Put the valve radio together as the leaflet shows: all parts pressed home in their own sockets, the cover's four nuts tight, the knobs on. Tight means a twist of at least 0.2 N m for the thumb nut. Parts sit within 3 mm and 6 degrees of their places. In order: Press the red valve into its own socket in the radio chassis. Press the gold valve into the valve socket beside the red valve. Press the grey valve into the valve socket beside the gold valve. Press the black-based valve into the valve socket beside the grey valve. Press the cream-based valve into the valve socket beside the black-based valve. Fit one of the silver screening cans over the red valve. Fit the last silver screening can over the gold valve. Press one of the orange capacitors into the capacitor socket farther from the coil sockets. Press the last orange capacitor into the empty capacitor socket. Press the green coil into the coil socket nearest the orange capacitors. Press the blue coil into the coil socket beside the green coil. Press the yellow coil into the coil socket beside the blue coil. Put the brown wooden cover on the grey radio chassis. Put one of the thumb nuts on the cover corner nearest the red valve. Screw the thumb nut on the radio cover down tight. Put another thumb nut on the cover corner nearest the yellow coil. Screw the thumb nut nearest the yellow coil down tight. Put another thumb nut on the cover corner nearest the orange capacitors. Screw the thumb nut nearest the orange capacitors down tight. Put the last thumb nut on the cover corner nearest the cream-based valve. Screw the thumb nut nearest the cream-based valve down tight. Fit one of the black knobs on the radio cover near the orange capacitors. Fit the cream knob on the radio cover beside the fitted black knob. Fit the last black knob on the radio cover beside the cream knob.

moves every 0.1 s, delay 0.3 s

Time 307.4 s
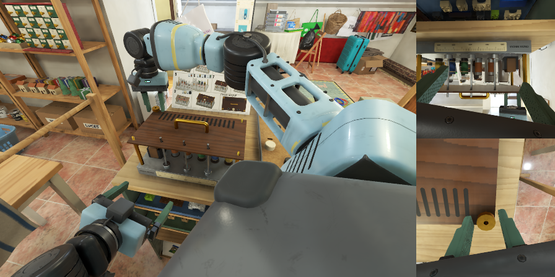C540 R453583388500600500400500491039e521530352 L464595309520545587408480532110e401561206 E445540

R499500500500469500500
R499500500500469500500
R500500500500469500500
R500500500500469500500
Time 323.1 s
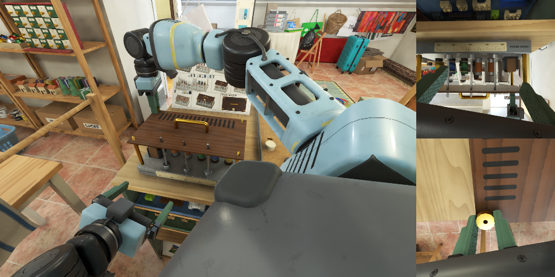C540 R453583388500600501491501400025e521528351 L464595309520545587408480532110e401561206 E445540

R500500500500540500500
R500500500500540500500
R500500500500540500500
R500500500500540500500
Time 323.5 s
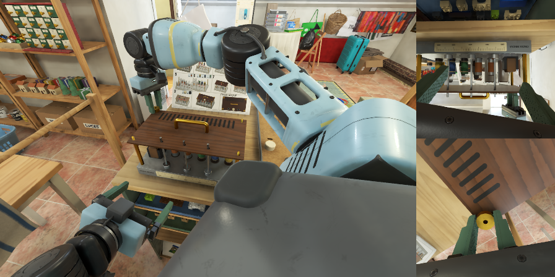C540 R453583388500600501437501423025e520527351 L464595309520545587408480532110e401561206 E445540

R500500500500540500500
R500500500500541500500
R500500500500541500500
R500500500500540500500
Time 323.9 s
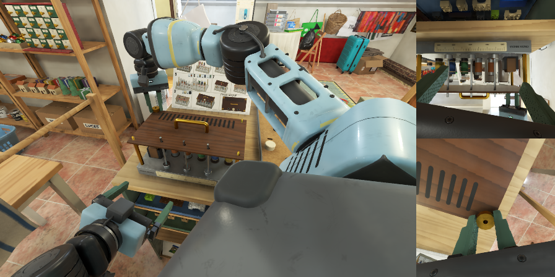C540 R453583388500600501404501471025e520526350 L464595309520545587408480532110e401561206 E445540

R500500500500540500500
R500500499500540500500
R500500499500540500500
R500500499499540500500
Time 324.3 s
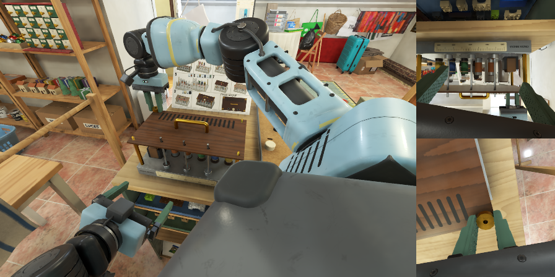C540 R453583388501600500405501531025e519524350 L464595309520545587408480532110e401561206 E445540

R500500499500540500500
R500500500500540500500
R500500500500540500500
R500500500500532500500
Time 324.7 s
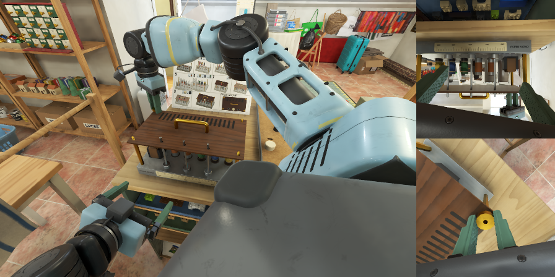C540 R453583388501600499438501579025e519523349 L464595309520545587408480532110e401561206 E445540

R500500500500516500500
hold
hold
R500500500500500500514
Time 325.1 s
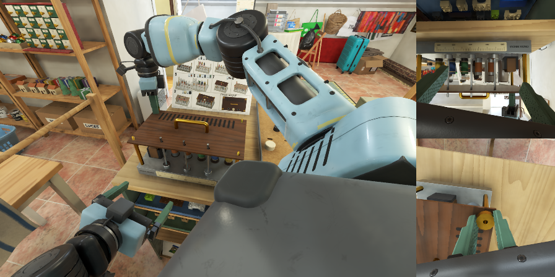C540 R453583388500600499489501599025e519522349 L464595310520545587408480532110e401561206 E445540

hold
hold
hold
hold
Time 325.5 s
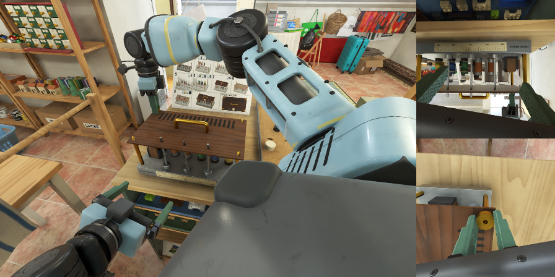C540 R453583388500600499493501600030e519521349 L464595309520545587408480532110e401561206 E445540

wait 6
R500500500500493500500
R500500500500481500500
R500500500500472500500
R500500500500469500500
R499500500500469500500
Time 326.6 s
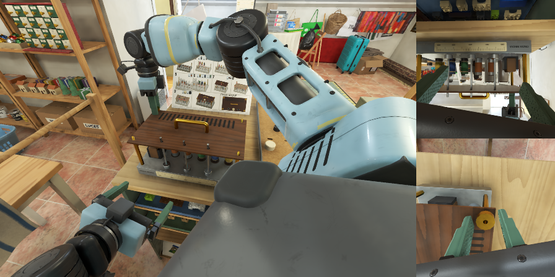C540 R453583388500600499489501599039e519521349 L464595309520545587408480532110e401561206 E445540

R499501500500469500500
R500500500500468500500
R500500500500469500500
R500500499500469500500
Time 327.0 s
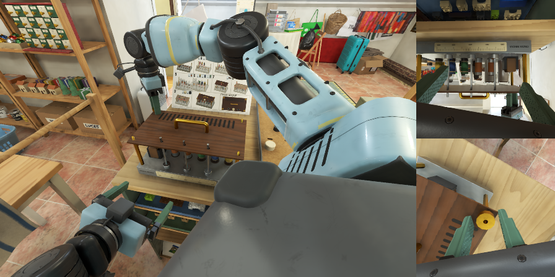C540 R453583388500600500448500585039e519522349 L464595309520545587408480532110e401561206 E445540

R500500500500469500500
R500500500500469500500
R501500500500469500500
R501500500500469500500
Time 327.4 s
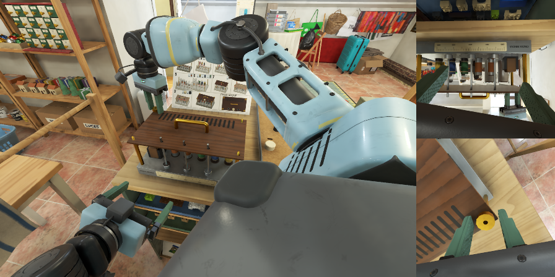C540 R453583388500600500415500553039e519523349 L464595309520545587408480532110e401561206 E445540

R500500501500469500500
R499500501500469500500
R499500500500469500500
R500500499500469500500
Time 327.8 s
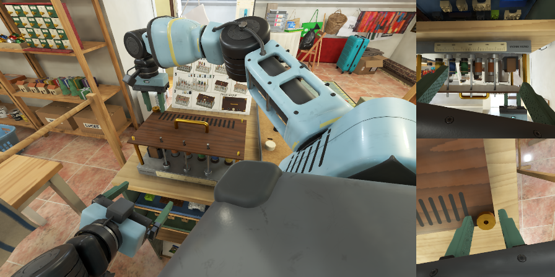C540 R453583388500600500400500509039e520524350 L464595309520545587408480532110e401561206 E445540

R500500500500469500500
R500500500500469500500
R500500500500469500500
R500500500500468500500
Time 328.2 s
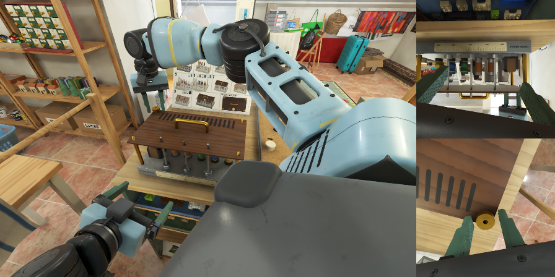C540 R453583388500600500407500463039e520525350 L464595309520545587408480532110e401561206 E445540

R500500500500468500500
R500500500500469499500
R500500499500469499500
R500500499500469500500
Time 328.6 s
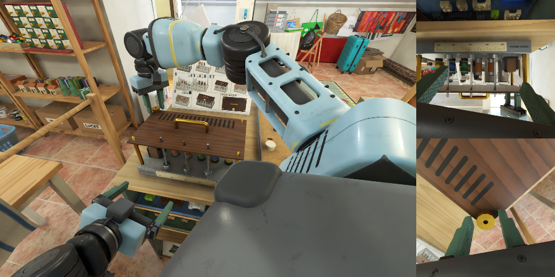C540 R453583388500600500434500425039e520526350 L464595309520545587408480532110e401561206 E445540

R500501500500469501500
R500501501500469500500
R500500501500476500500
R500499500500488500500
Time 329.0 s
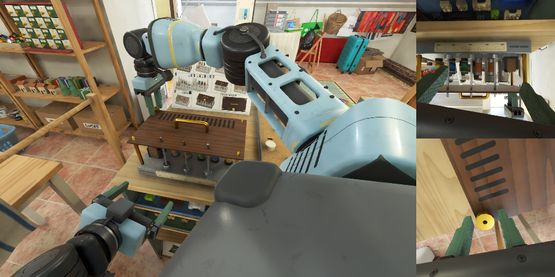C540 R453583388500600500474500403039e520526351 L464595309520545587408480532110e401561206 E445540

hold
hold
hold
hold
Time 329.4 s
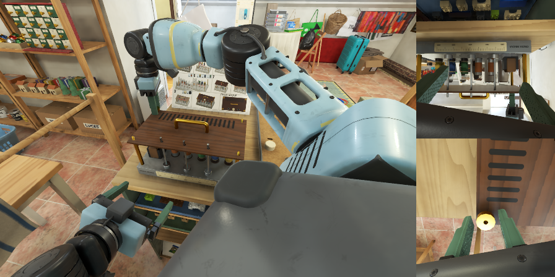C540 R453583388500600500508500400039e520527351 L464595309520545587408480532110e401561206 E445540

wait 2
R500500500500500500497
hold
R500500500500500500497
hold
R500500500500500500497
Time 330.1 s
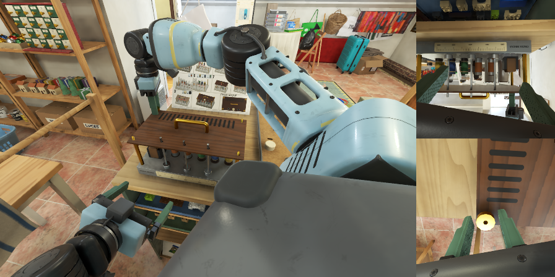C540 R453583388500600500508500400036e520527351 L464595309520545587408480532110e401561206 E445540

hold
R500500500500500500497
hold
R500500500500500500497
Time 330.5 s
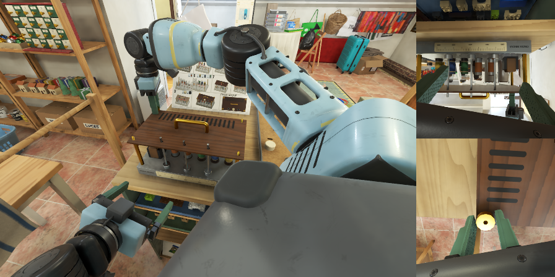C540 R453583388500600500508500400030e520527351 L464595309520545587408480532110e401561206 E445540

hold
R500500500500500500497
hold
hold
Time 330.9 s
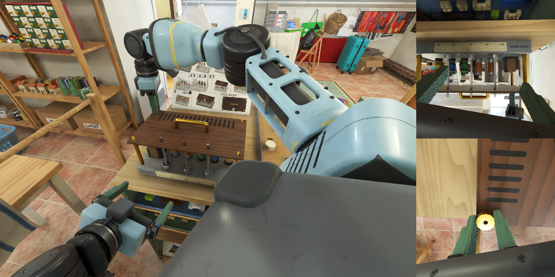C540 R453583388500600500508500400025e520527351 L464595309520545587408480532110e401561206 E445540

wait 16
R500500500500509500500
R500500500500525500500
R500500500500536500500
R500500500500540500500
R500500500500541500500
R500500500500540500500
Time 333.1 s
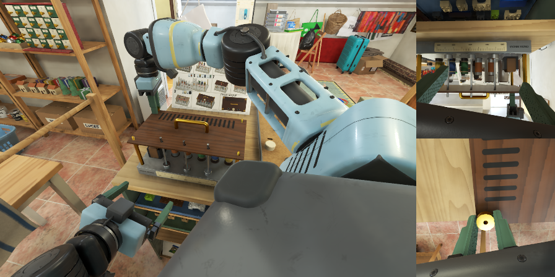C540 R453583388500600500491500400025e520527351 L464595309520545587408480532110e401561206 E445540

R500500500500540500500
R500500500500540500500
R500500500500540500500
R500500500500540500500
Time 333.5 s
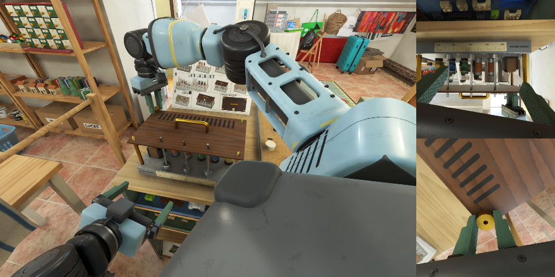C540 R453583388500600500437500423025e520525350 L464595309520545587408480532110e401561206 E445540

R500500500500541500500
R500500500500541500500
R500500500500540500500
R500500500500540500500
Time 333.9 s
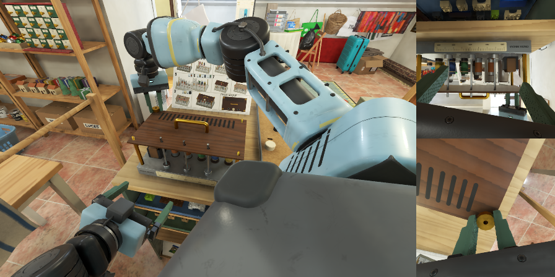C540 R453583388500600500404500471025e520524350 L464595309520545587408480532110e401561206 E445540

R500500500500540500500
R500500500500540500500
R500500500500540500500
R500500500500540500500
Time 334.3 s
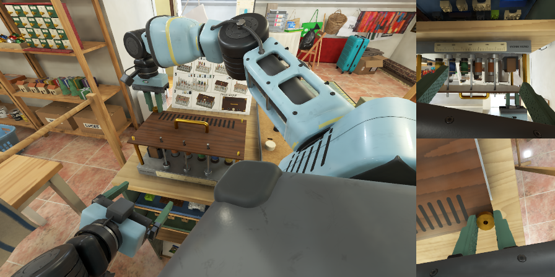C540 R453583388500600500405500531025e519523349 L464595309520545587408480532110e401561206 E445540

R500500500500540500500
R500500500500541500500
R500500500500541500500
R500500500500531500500
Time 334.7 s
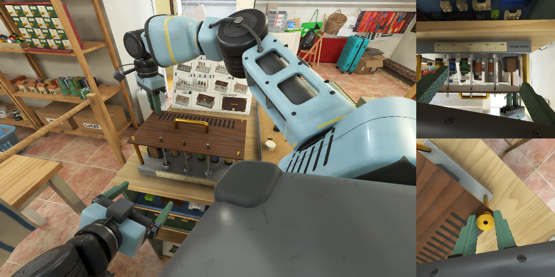C540 R453583388500600500438500579025e519521348 L464595309520545587408480532110e401561206 E445540

R500500500500515500500
hold
hold
R500500500500500500514
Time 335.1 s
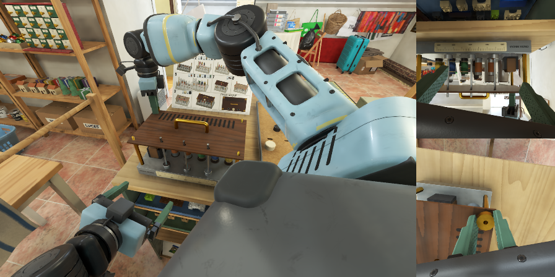C540 R453583388500600500489500599025e518520348 L464595309520545587408480532110e401561206 E445540

hold
hold
hold
hold
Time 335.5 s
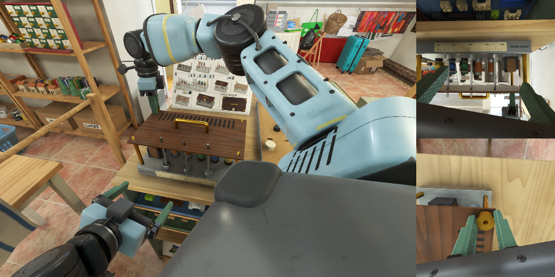C540 R453583388500600500493500600033e518520348 L464595309520545587408480532110e401561206 E445540

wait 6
R500500500500493500500
R500500500500481500500
R500500500500472500500
R501500500500469500500
R501501500500469500500
